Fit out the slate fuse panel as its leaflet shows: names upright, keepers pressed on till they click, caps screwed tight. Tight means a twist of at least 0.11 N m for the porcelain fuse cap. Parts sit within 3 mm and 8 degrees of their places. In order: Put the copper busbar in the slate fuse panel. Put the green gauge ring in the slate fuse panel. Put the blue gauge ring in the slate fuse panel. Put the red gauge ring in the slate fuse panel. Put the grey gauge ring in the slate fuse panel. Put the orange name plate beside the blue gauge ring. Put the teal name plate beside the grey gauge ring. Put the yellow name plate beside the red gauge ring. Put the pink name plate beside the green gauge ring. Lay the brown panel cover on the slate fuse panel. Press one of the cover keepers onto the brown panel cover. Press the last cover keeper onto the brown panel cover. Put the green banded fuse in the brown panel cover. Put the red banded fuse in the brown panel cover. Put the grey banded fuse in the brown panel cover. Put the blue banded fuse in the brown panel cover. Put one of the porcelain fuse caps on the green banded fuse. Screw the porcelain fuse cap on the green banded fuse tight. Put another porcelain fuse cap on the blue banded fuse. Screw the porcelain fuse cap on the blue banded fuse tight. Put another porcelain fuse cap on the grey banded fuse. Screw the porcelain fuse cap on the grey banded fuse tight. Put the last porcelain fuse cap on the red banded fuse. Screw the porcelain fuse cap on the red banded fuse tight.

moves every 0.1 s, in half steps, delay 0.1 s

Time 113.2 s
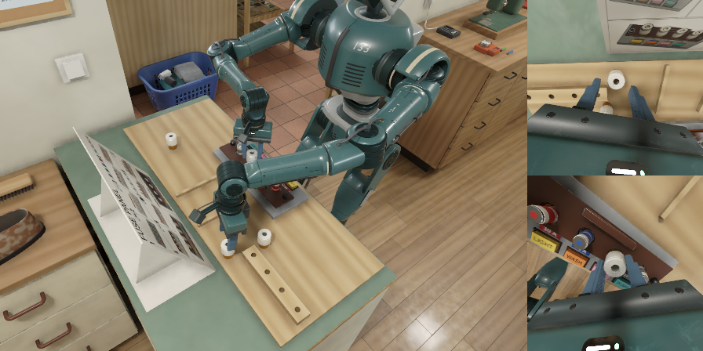C546 R499702458500600498404501527035e471655528 L483698379495600498463500593051e559633399

R501504503500620500500
R502504504501618498500e503512502
R502504504501618498500
R502504504501618498500e504510501
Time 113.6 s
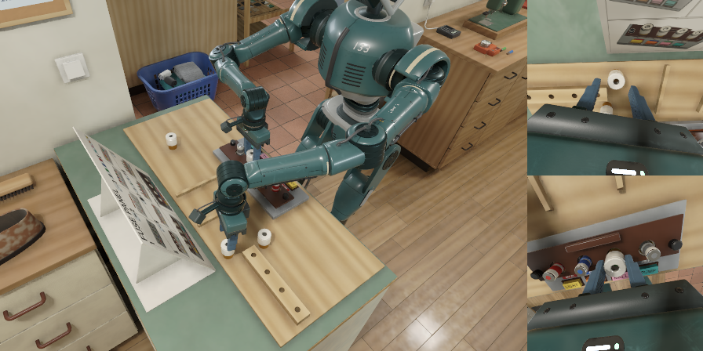C546 R498702457499600498456501590035e472658528 L483698379495600498463500593051e559633399

R502504504501620498500e500498500
R503504502501618498500
R503504502501614498500
R503502502501604498500e507516500
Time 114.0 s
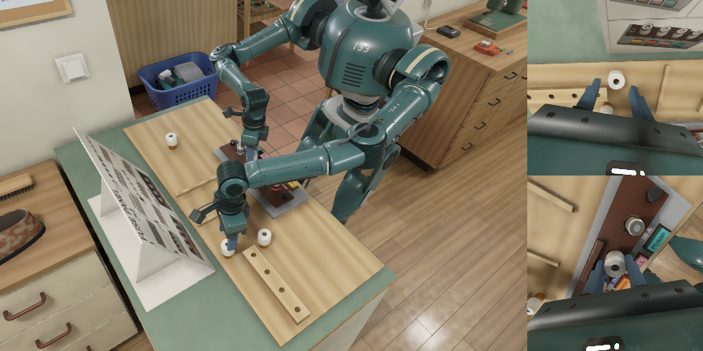C546 R497702457498600499537501593035e473660528 L483698379495600498463500593051e560633399

R502502504501586498500
R502502504501552498500
hold
hold
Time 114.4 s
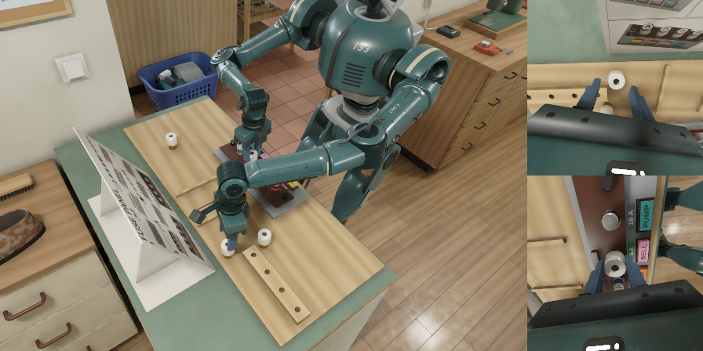C546 R497703457499600500571501571035e474661528 L483698379495600498463500593051e560633399

hold
R503502502500500500514
R502502504500500500511
hold
R500500500
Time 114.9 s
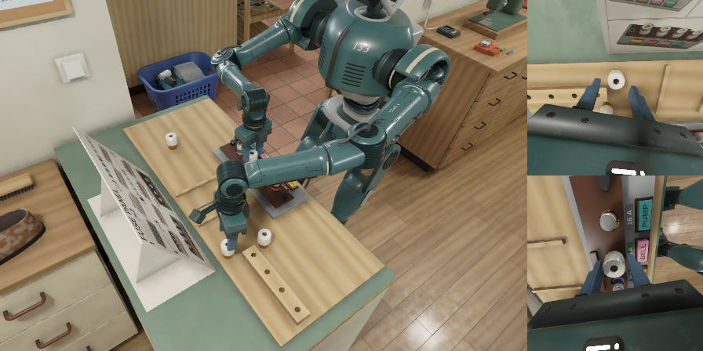C546 R497703458498600500571501571046e474661529 L483698379495600498463500593051e559633399

R501500498501482498500
R501500498501450498500
R501500498500416500500
R498500499499392502500
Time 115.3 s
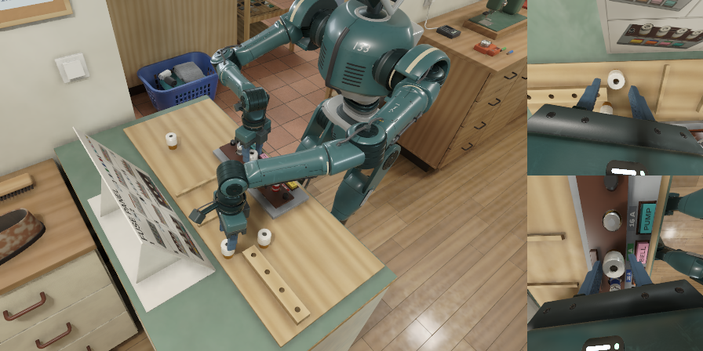C546 R498703458499600500553500585046e473659528 L483698379495600498463500593051e559633399

R500500500500380500500
R497498501500376500500
R497500501500376500500
R500500500500376500500
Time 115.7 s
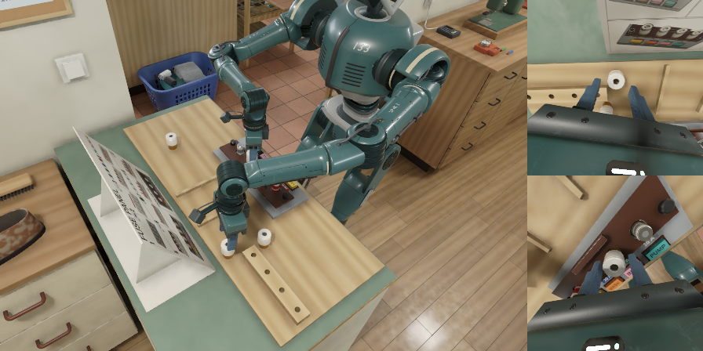C546 R498703457499600499471501596046e471654528 L483698379495600498463500593051e559633399

R502500501500376500500
R500500500500376500500
R500502500500376500500
R499500497500376500500
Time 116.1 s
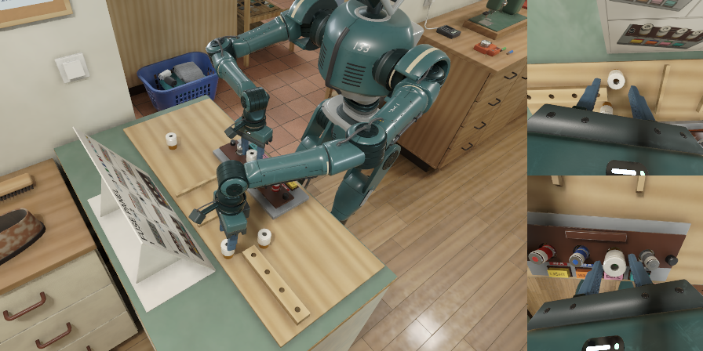C546 R499703458500600499408500538046e470650528 L483698379495600498463500593051e559633399

R500500500500376500500
R500500500500376500500
R502500501500376500500
R500500500500376500500
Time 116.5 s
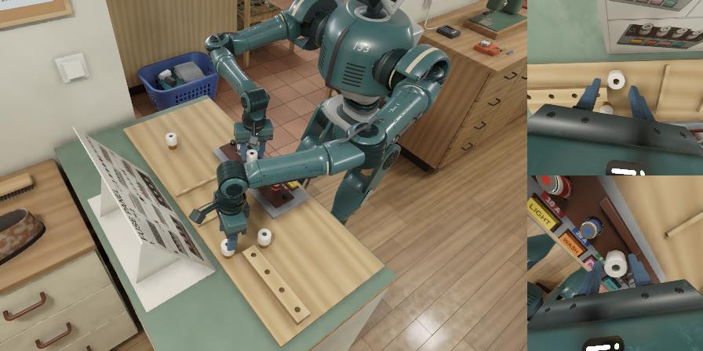C546 R499703459501600500412500452046e469646528 L483698379495600498463500593051e559633399

R500500500501378498500
R500498500501376498500
R501498498500376500500
R501500498500376500500
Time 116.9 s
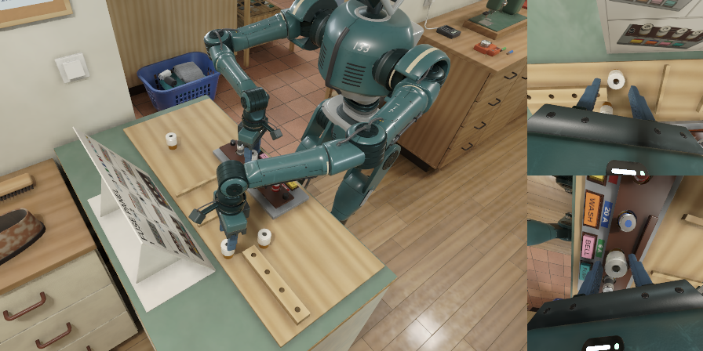C546 R498703460501600501482501402046e468643527 L483698379495600498463500593051e559633399

R500500500500384500500
R499500502500398500500
R499500502500428500500
R500500500500466500500
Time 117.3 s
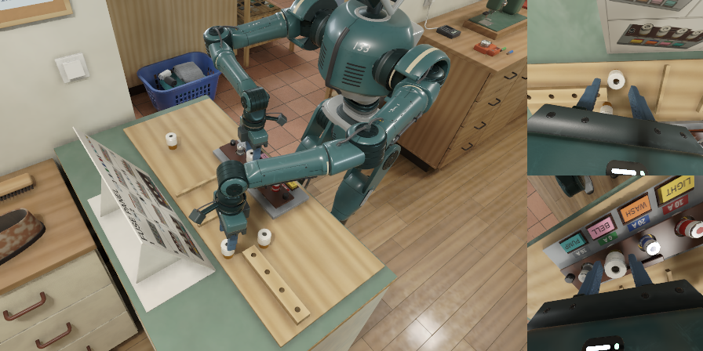C546 R497703460500600501556501417046e468641527 L483698379495600498463500593051e559633399

R500500500500490500500
hold
hold
R500500500500500500485
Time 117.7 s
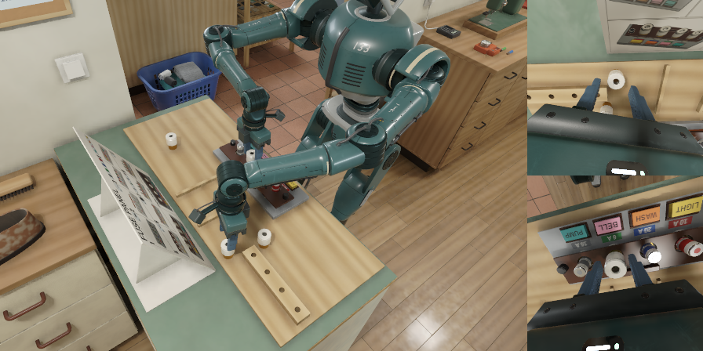C546 R497703460500600501563501423046e468641527 L483698379495600498463500593051e559633399

hold
hold
hold
R500500500500518500500
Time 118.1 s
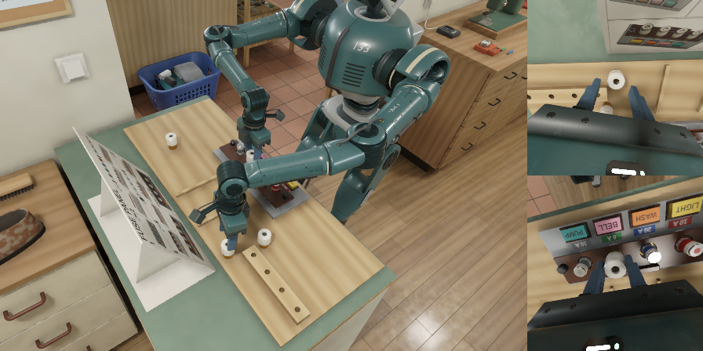C546 R497703460500600501563501423035e468641527 L483698379495600498463500593051e560633399

R500500500500550500495
R500502500500580500500
R500502500500600500500
R499500502500610500500
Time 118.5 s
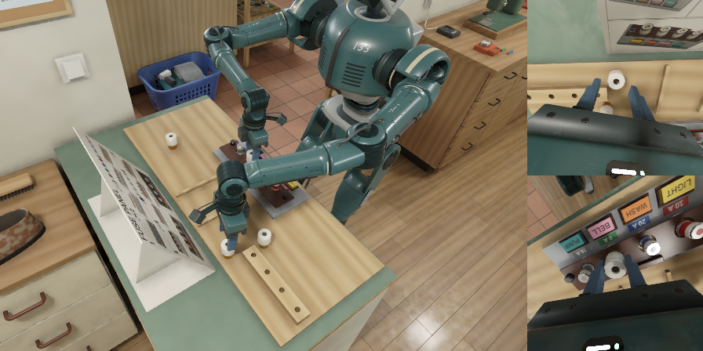C546 R498703460500600501527501404035e468643527 L483698379495600498463500593051e560633399

R499500502500614500500
R498500503500616500500
R498500503500614500500
R498500503500616500500
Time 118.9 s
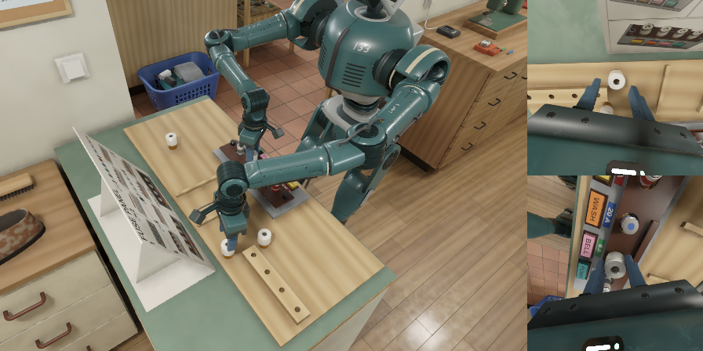C546 R499703459501600500449500414035e468646527 L483698379495600498463500593051e560633399

R498500506500616500500
R498502506500616500500
R499502504500616500500
R501502503501616498500
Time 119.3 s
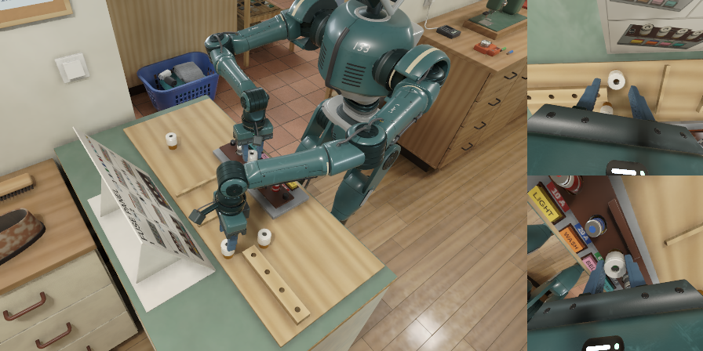C546 R499703458501600498402500479035e469649528 L483698379495600498463500593051e559633399

R502502504501616498500
R502502504501614498500
R502502504501616498500
R502502504501616498500
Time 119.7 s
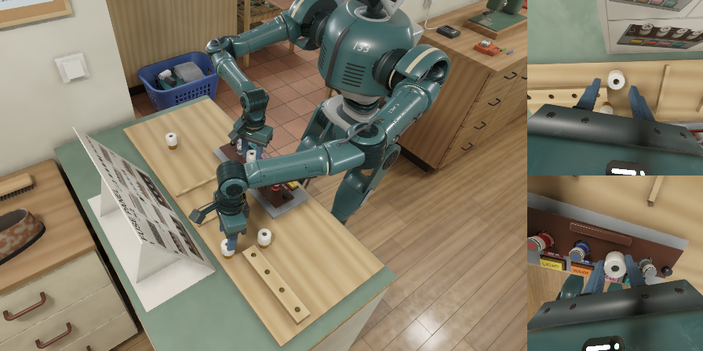C546 R499703457500600498418501558035e470653528 L483698379495600498463500593051e559633399

R503502502501614498500
R503500502501614498500
R503500502500616500500
R503500502500616500500
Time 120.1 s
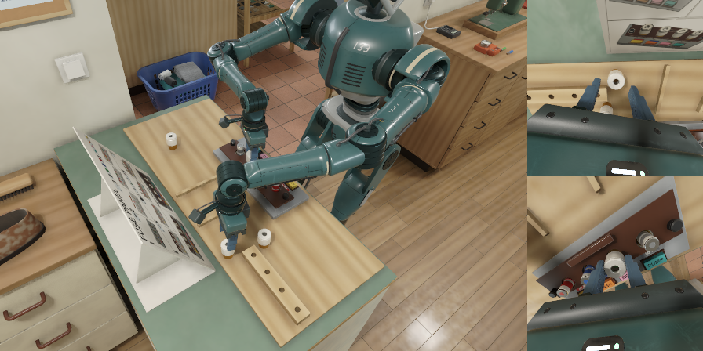C546 R498703457499600499488501599035e472657528 L483698379495600498463500593051e559633399

R503502502500614500500
R504500501500608500500
R504500501498594499500
R504500501498566499500
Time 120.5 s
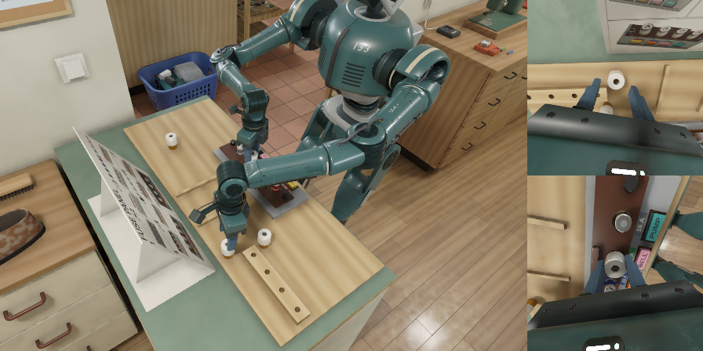C546 R497703457498600500562501579035e474661528 L483698379495600498463500593051e559633399

R503500499500532500500
hold
hold
R503500499498498499515
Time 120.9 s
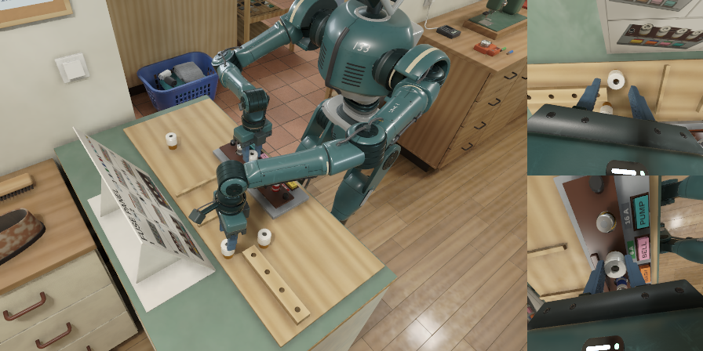C546 R497703458498600501578501563035e474662528 L483698379495600498463500593051e559633399

R503500499498498499511
hold
hold
R500500500500494500500
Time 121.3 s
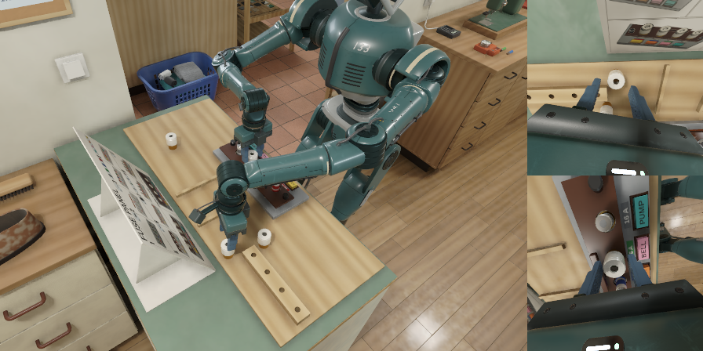C546 R497704458499600500577501564046e474663528 L483698379495600498463500593051e560633399

R500500500500468500500
R500500500500436500500
R499500502502408501500
R501500503502394501500
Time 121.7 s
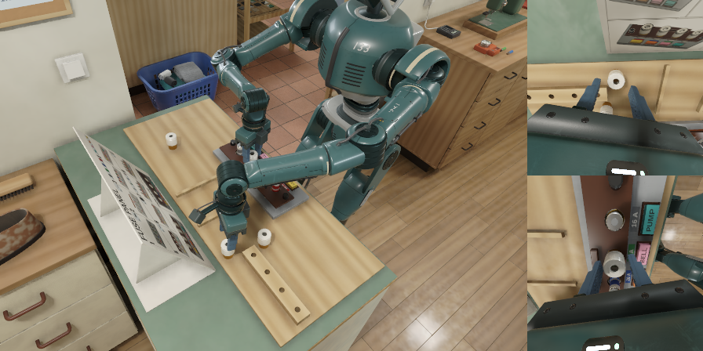C546 R497704457499600500546501589046e473660528 L483698379495600498463500593051e559633399

R500500500500388500500
R500500500500386500500
R498500499500384500500
R500500500500386500500
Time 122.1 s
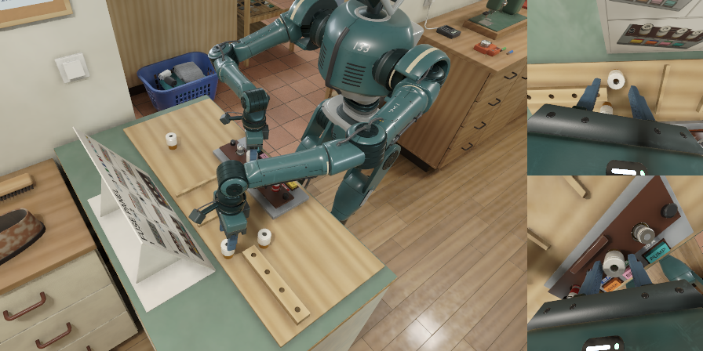C546 R498704457499600499467501594046e471655528 L483698379495600498463500593051e559633399

R500500500500386500500
R500500500500384500500
R500500500501384498500
R500500500500384500500
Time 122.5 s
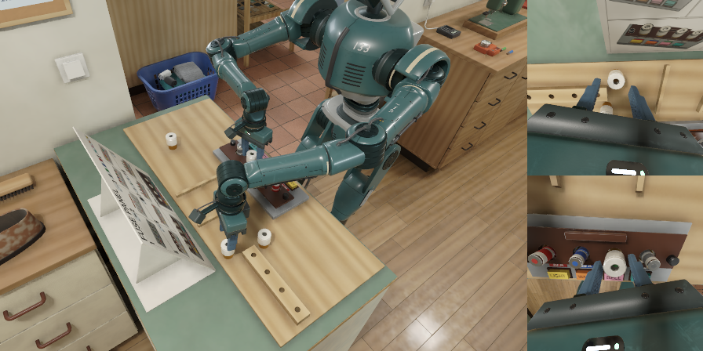C546 R499704458500600499408500540046e470651528 L483698379495600498463500593051e559633399

R500500500500384500500
R500498500500384500500
R500500500500386500500
R502500501500386500500
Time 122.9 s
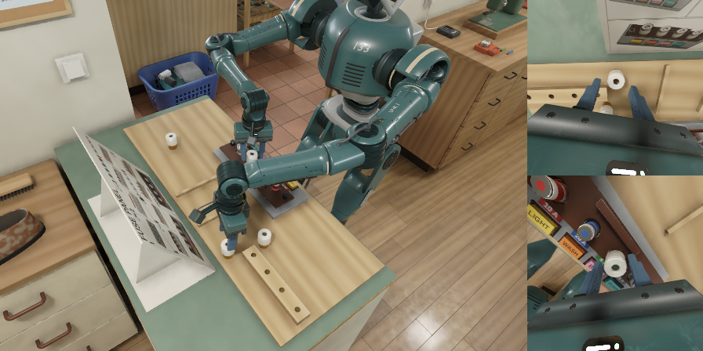C546 R499704459501600499409500459046e469647528 L483698379495600498463500593051e559633399

R500500500500386500500
R500500500500384500500
R500500500500386500500
R500500500501384498500
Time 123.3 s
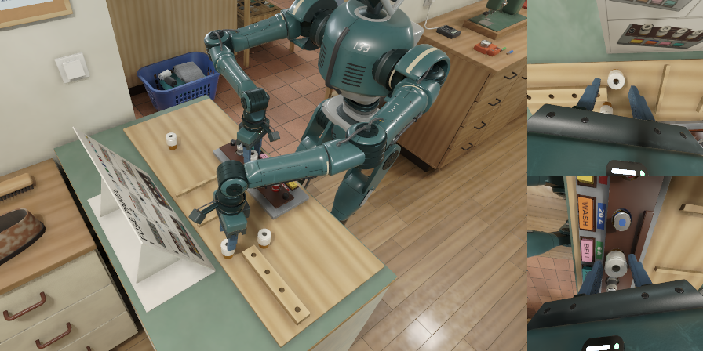C546 R499704460501600500468500405046e468644528 L483698379495600498463500593051e559633399

R500500500501386498500
R500500500500388500500
R500500500500398500500
R500500500500416500500
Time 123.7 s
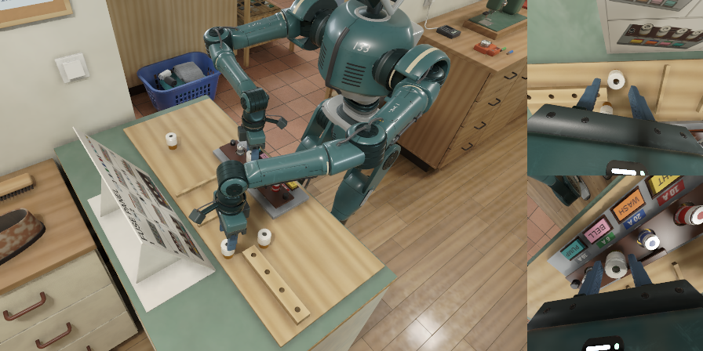C546 R498704460501600501544501410046e468642527 L483698379495600498463500593051e559633399

R500500500500450500500
R500500500500480500500
hold
hold
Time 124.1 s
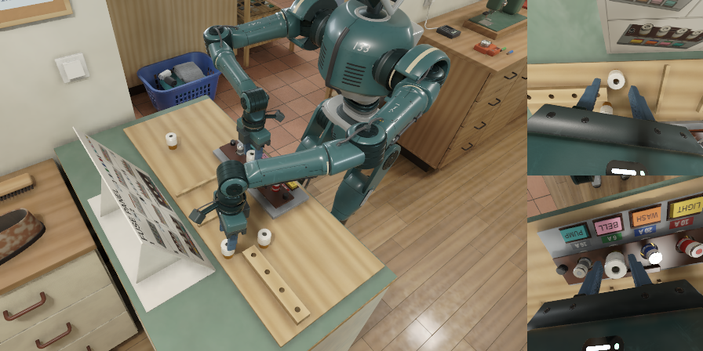C546 R497704460500600501564501423046e468641527 L483698379495600498463500593051e559633399

R498498499500502500486
hold
R501500498
hold
R500502500500506500500
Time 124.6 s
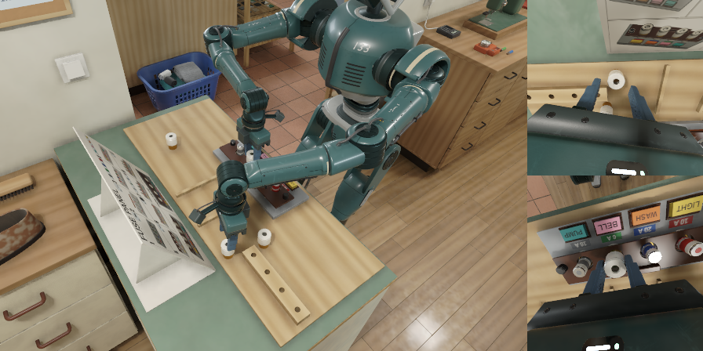C546 R497703460500600501563501422035e468641527 L483698379495600498463500593051e559633399

R500502500500532500495
R500502500500562500500
R499502502500590500500
R499502502500606500500
